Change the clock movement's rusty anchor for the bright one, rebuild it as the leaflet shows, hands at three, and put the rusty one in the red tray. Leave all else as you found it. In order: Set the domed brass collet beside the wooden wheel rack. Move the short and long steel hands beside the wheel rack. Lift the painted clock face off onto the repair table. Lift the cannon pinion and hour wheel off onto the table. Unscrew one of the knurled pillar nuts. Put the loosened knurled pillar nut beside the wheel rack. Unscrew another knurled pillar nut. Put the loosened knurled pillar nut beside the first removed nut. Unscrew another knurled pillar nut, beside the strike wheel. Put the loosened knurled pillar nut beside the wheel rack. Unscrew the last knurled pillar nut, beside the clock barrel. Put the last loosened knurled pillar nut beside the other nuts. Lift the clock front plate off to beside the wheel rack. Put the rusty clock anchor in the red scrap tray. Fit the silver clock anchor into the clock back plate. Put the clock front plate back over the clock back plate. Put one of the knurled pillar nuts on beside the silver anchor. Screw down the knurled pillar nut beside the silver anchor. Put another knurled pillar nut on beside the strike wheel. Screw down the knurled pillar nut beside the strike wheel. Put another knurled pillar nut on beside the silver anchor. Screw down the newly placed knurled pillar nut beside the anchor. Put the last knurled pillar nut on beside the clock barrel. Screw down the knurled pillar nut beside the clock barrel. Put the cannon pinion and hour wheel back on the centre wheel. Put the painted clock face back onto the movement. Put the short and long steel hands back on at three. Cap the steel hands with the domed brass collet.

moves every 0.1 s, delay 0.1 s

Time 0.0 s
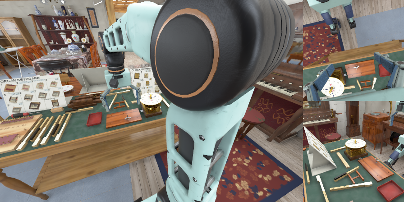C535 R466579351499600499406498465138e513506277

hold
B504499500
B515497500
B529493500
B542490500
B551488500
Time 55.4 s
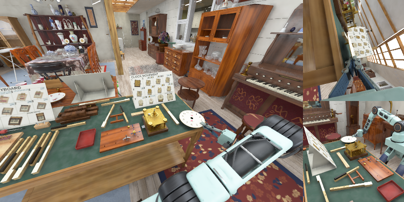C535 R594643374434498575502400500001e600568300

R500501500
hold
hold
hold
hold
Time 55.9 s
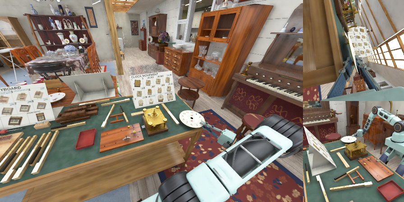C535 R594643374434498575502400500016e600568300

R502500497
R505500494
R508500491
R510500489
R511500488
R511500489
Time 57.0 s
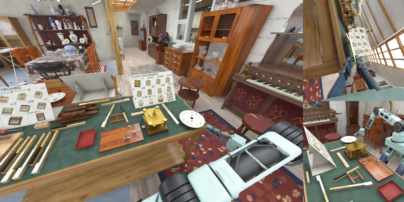C535 R603643365434499575502400500016e602570295

R500495500500500499512
R501490499
R501484498
R502481498
R501475498
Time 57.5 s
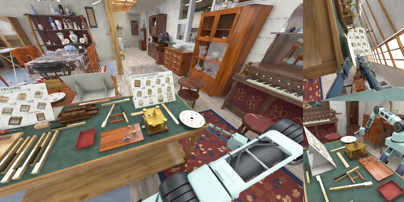C535 R603639365434499575501400500028e601566294

R500472498500499500500
R496469498498496494500
R490470500497492488500
R482472502497491486500
R477477503496491485500
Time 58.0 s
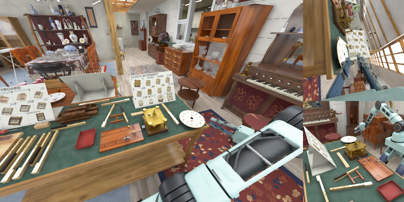C535 R601624364430507571492400502028e595551294

R472479504496491485500
R471483505497491485500
R470485506497490485500
R469486506496490485500
R469487506496491485500
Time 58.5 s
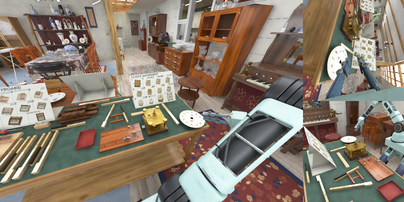C535 R588614366425530559466406505028e578532296

R470488505496491486500
R470488504496491486500
R469487504497491485500
R469486505497491485500
R470486506496491485500
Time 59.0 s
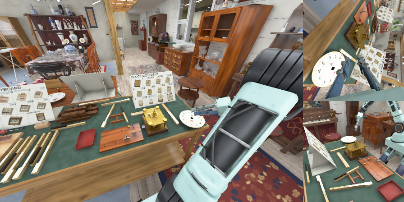C535 R571606369428555543440420503028e557518295

R469486507496491485500
R469487507497491485500
R470488507497491486500
R470488506496491486500
R469490507496492485500
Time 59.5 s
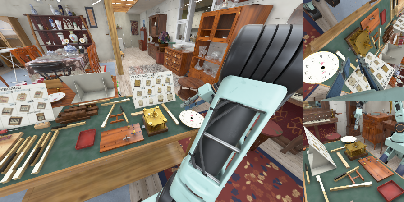C535 R554598373442577527420440496028e540510290

R467491507497491485500
R467493507497491485500
R467494507496491485500
R467496507496491486500
R467498508497491486500
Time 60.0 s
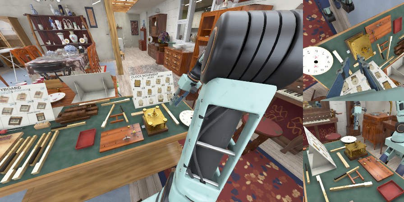C535 R537593377463592513408465485028e530508288

R468500508497492485500
R468501507496492485500
R467502508496491485500
R467503509497491486500
R469507508499495492500
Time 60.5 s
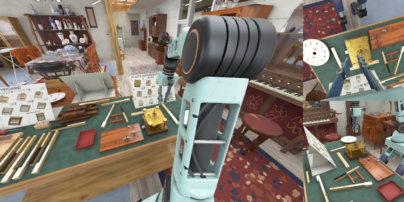C535 R517592382492600501405493469028e524509294

R476512505500499498500
R486514503
R493515501
R498512500
R500508500
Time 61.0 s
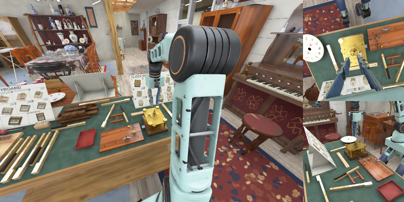C535 R505599384500600499406499465028e521511300

R501505500
hold
hold
hold
R500505501
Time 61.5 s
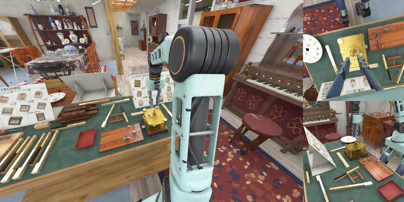C535 R505601385499600500406499465028e521511300

R500511501
R500515501
R500516500
R500516500
R500516500500500501500
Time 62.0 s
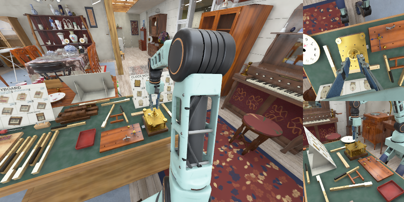C535 R506608385499600499406499465028e521512302

R500512500
R500507500
hold
R500501500
hold
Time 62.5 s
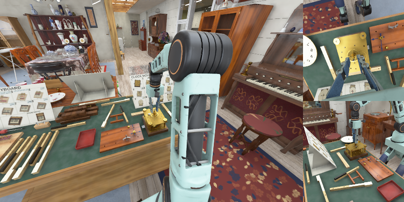C535 R505612385498600499406498465028e521513304

hold
R500500500500500500472
hold
hold
hold
hold
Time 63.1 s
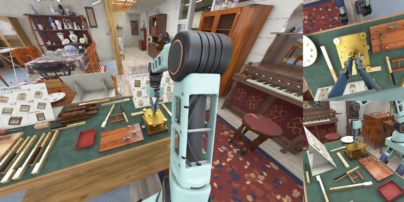C535 R506612385498600499406498465010e521513304

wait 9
R500499500
R500498500
hold
R500498500
R500497500
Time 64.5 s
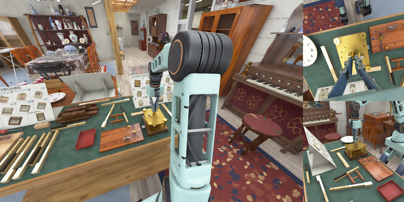C535 R505612385498600499406498465009e521513304

R500496500
R500495500
R500494500
R500493500
R500493501
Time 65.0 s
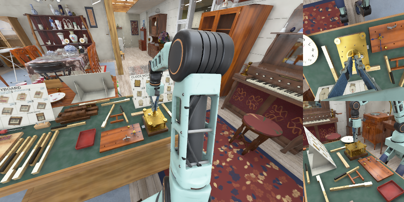C535 R505610385498600499406498465009e521513303

R500494501
R500495500
R500494500
R501494500
R501494500
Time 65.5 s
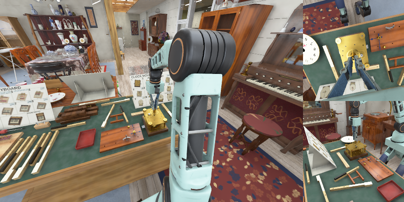C535 R505607385498600499406498465009e521512302

R500494500
R500494500
R500494500
R499494500
R499495500
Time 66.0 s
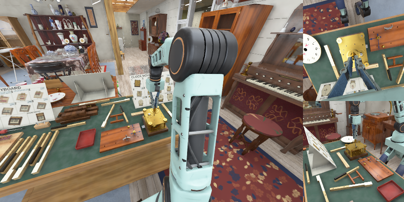C535 R506603385498600500406498465009e521512301

R500495500
R501494500
R501494500
R500495500
R500495500
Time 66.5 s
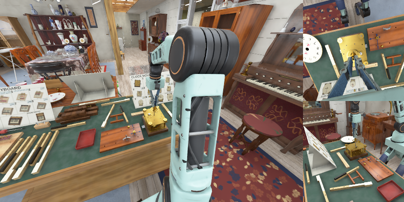C535 R506600385498600500406498465009e521512300

R500494499
R500494499
R500494500
R500494501
R500494500
